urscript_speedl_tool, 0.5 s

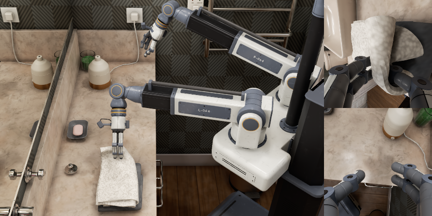R -64 1055 1732, -47 88 2, -17 -11 98, 42, tips 0 -30 145, 12 29 147, -12 29 147. L -153 1176 1157, 1 72 -70, -1 70 72, 4, tips 0 14 145, 12 -8 146, -12 -6 147. Camera 1308, 1 63 78, 100 -1 0

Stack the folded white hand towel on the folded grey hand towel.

speedl(in_tool([0.000, 0.000, 0.000, 0.00, 0.00, 0.00]), a=5) # right
rq_move(170) # right
set_thumb([0.000, 0.000, 0.000]) # right
set_index([0.000, 0.000, 0.000]) # right
set_middle([0.000, 0.000, 0.000]) # right
speedl(in_tool([0.001, 0.078, 0.021, 0.38, 0.00, 0.00]), a=5) # left
rq_move(254) # left
set_thumb([0.000, 0.000, 0.000]) # left
set_index([0.000, 0.000, 0.000]) # left
set_middle([0.000, 0.000, 0.000]) # left
